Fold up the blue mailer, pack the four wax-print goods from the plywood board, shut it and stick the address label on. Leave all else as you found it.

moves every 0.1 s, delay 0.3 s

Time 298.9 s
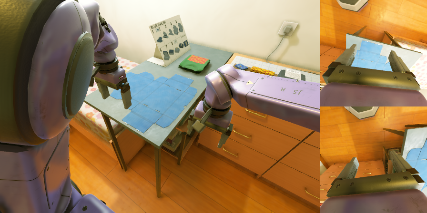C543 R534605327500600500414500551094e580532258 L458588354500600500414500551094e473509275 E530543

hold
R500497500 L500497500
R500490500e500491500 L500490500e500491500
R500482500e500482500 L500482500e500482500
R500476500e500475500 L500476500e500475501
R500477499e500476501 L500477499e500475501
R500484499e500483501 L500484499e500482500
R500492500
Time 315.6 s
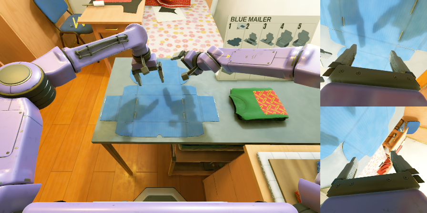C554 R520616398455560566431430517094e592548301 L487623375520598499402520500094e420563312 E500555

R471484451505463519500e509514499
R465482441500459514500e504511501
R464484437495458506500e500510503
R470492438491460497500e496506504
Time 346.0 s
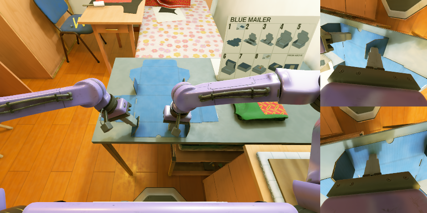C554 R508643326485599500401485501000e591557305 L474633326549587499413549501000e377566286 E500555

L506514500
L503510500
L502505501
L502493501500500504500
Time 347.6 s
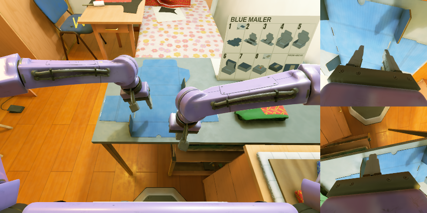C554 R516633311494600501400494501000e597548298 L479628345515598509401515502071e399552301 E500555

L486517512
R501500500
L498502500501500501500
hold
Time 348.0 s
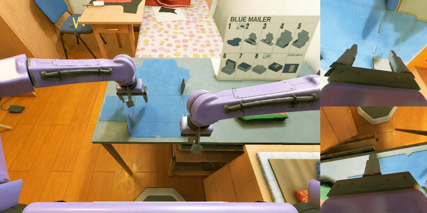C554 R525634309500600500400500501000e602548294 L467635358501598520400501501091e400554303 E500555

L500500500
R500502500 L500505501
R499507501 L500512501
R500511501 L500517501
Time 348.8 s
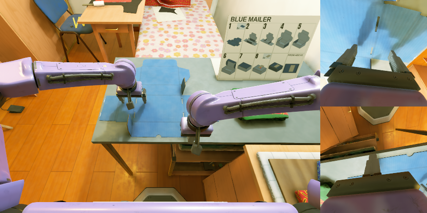C554 R526635310500600500400500501000e602548294 L466639359500598521400500501091e401556304 E500555

R500497509 L500513501
R500491510 L500514500
R499486512e502496497
R499482514e502495496
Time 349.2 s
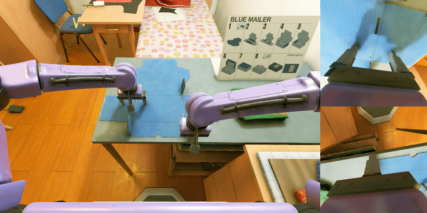C554 R526639312500600500400500501000e601550297 L467642360500598521400500501091e402557305 E500555

R500479516e502494496
R500478519e501493496 Le500509502
R501479522
R500484521
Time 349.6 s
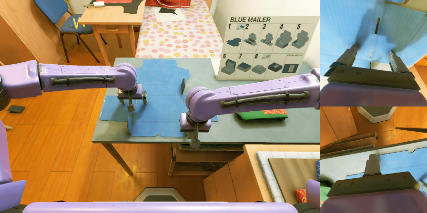C554 R525635315500600500400500501000e601549296 L467642360500598522400500501091e402557306 E500555

R500490516 L500514500
hold
hold
hold
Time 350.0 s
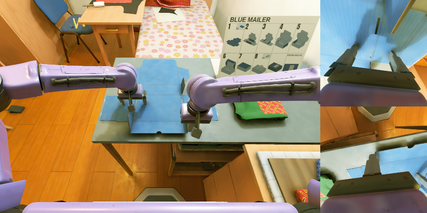C554 R526628320500600500400500501000e601546295 L467642360500598522400500500091e401558306 E500555

hold
R500496512
R500492520500499500500
R500491528
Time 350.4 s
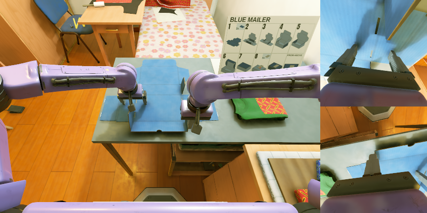C554 R526627321500600500400500501000e601546295 L467642361500598522400500500091e402558306 E500555

R500492532498499500500
R500495533495499500500e490505510
R500498533491500500500e486508514
R499503533488500500500e482511517
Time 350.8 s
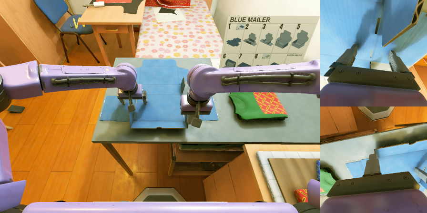C554 R526624327500600499400500500000e599546296 L467642361500598522400500500091e402558306 E500555

R498507532488500500500e480512518
R498512531490500500500
R499515528493500500500
R500513520
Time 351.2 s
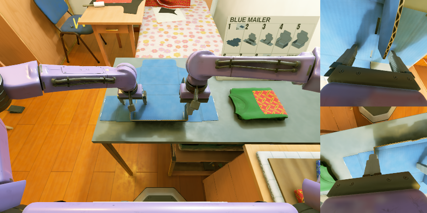C554 R526624337500599488400500500000e594548301 L467642361500598522400500500091e402558306 E500555

R500510512498500500500
R500506506
hold
hold
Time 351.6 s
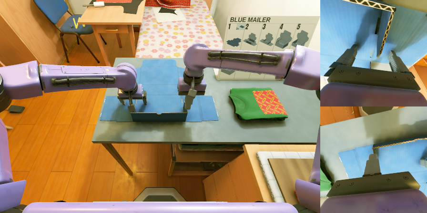C554 R525627343500598481400500499000e590551305 L467642361500598522400500500091e402558306 E500555

hold
L500514500506501500500
L499513500513501500500
L499513500519501500500
L499512500520501500500
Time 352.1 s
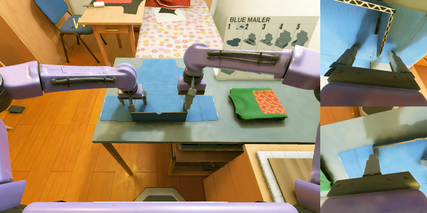C554 R525627343500598481400500499000e589551305 L467642361500598522400500500091e402558306 E500555

L499513499519501500500e493505497
R500503506 L500513499517502500500e493508498
R500489513503500499500 L500514500511502500500
R501475524506500499500 L500514500
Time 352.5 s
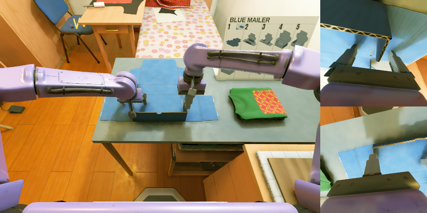C554 R525627344500598482400500499000e589552305 L467642361500591541400500500091e399556305 E500555

R500474539509500500500e493491500
R500482551510500500500e487500506
R500493560511500500500e482508511
R500500564511500500500e478511513
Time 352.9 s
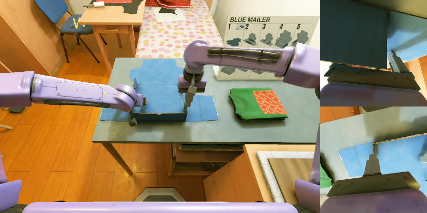C554 R525622347500599485400500499000e588549304 L467641360500583555400500500091e397556303 E500555

R500503565511500500500e475513514
R500503565511500500500e473516514
R501503566512500500500
R501504566512500500500
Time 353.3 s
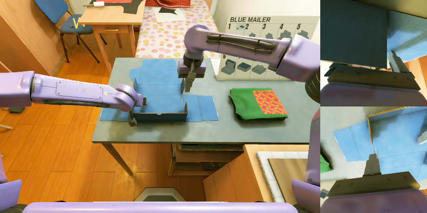C554 R526619365500600497400500500000e581552308 L467641360500584555400500500091e397556303 E500555

R501504566512500500500
R500504563511500500500
R500503546
R500503527505500500500
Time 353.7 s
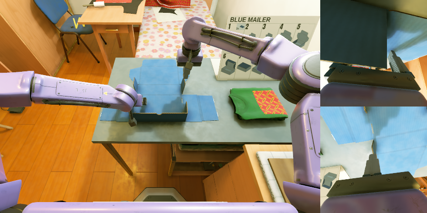C554 R526619385500600509400500499000e571557312 L467641360500584555400500500091e397556303 E500555

hold
hold
hold
hold
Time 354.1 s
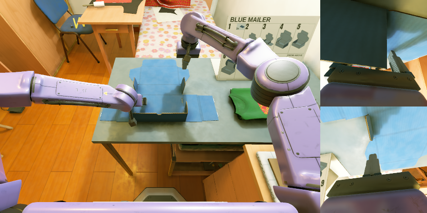C554 R526619399500599516400500499000e562561314 L467641360500584555400500500091e398556303 E500555

hold
hold
R499503504
R499504505
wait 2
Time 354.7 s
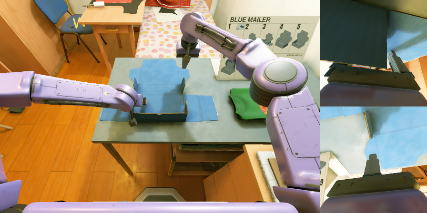C554 R526619399500598517400500499000e562561314 L467641360500584555400500500091e397556303 E500555

hold
hold
R500519501
R500535499e508512500
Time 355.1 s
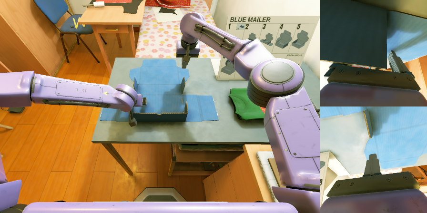C554 R526620400500598517400500499000e561562314 L467641360500584555400500500091e397556303 E500555

R501548496e511519502
R501549494
R500540491
R499527489
R500512489
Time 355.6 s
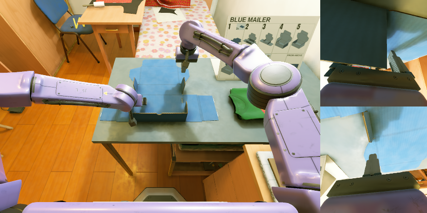C554 R526628399500598517400500499000e562565315 L467641360500584555400500500091e397556303 E500555

R500500490
R500491492
R499486491
R499482489
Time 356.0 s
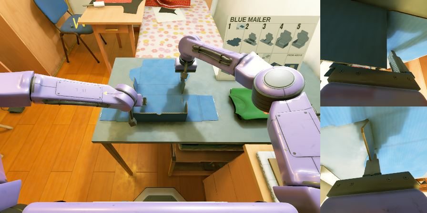C554 R526638395500598518400500499000e568566314 L467641360500584555400500500091e397556303 E500555

R500480487
R500480483
R499483482e517485493
R499490485
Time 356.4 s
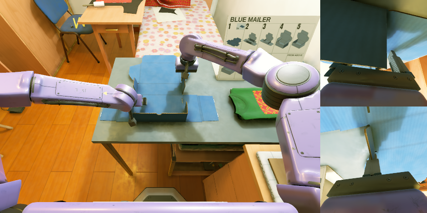C554 R526634392500598518400500500000e571563313 L467641360500584555400500501091e397556303 E500555

hold
hold
hold
hold
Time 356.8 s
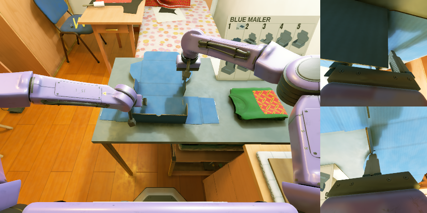C554 R526627387500598519400500500000e576557311 L467641360502584555400500503091e397556303 E500555

R499501492499503499500
R500496484500505499500
R500494477502505500500
R500495473503503500500
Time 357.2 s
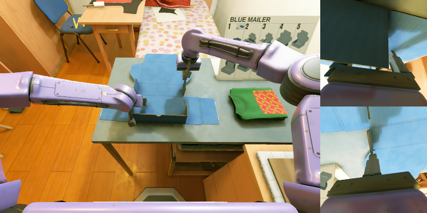C554 R526626386500598519400500500000e577557311 L467641360502584555400500503091e397556303 E500555

R499499471504501500500e522487488
R499502471504500500500
R498505471504500500500
R497508472504500499500
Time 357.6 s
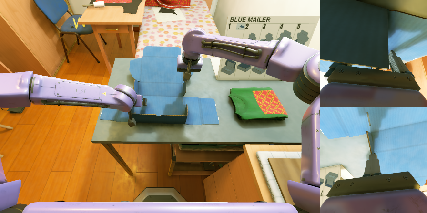C554 R526622380501597522400500505000e581552308 L467641360502584555400500503091e397556303 E500555

R496512473504500499500
R495515475504500499500e510496493
R496518477
R496520479501500500500
